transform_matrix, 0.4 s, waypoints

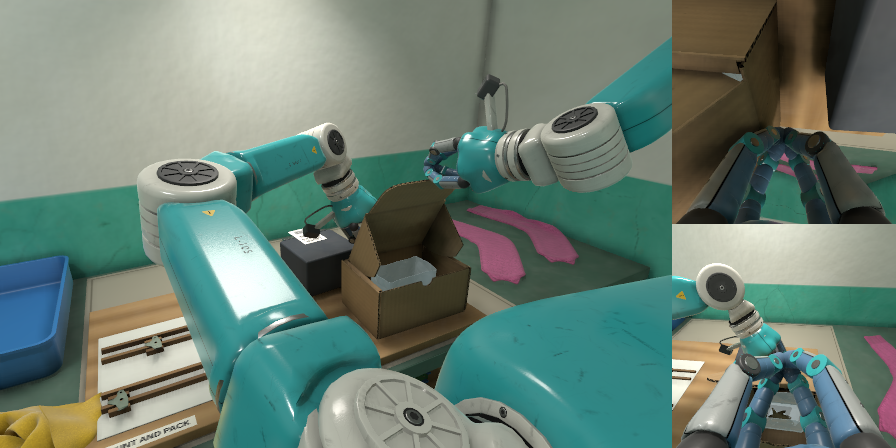R 456 31 276, 92 28 -27, 2 -73 -68, 0, tips 0 -5 122, 6 0 123, 0 4 124, -5 0 123. L 564 72 101, -3 -48 -87, 54 73 -42, 0, tips 0 5 124, 5 0 124, 0 -5 122, -5 0 124. Base. Camera -68 334 415, 89 -26 -37, -28 -96 0
right matrix: 0.385 0.021 0.923 0.456 -0.623 -0.732 0.277 0.031 0.681 -0.681 -0.269 0.276; gripper: 0.000; thumb: 0.000 -0.005 0.122; index: 0.006 0.000 0.123; middle: 0.000 0.004 0.124; ring: -0.005 0.000 0.123
left matrix: -0.842 0.538 -0.034 0.564 0.485 0.729 -0.483 0.072 -0.235 -0.424 -0.875 0.101; gripper: 0.000; thumb: 0.000 0.005 0.124; index: 0.005 0.000 0.124; middle: 0.000 -0.005 0.122; ring: -0.005 0.000 0.124
base: 0.000 0.000 0.000

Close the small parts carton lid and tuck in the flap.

right matrix: 0.299 0.114 0.947 0.428 -0.649 -0.703 0.290 0.026 0.699 -0.702 -0.136 0.240; thumb: 0.000 0.020 0.102; index: -0.030 0.000 0.089; middle: 0.000 -0.033 0.088; ring: 0.030 0.000 0.089
left matrix: -0.842 0.538 -0.040 0.562 0.488 0.727 -0.482 0.070 -0.230 -0.426 -0.875 0.097; thumb: 0.000 -0.023 0.100; index: -0.032 0.000 0.088; middle: 0.000 0.029 0.090; ring: 0.032 0.000 0.087
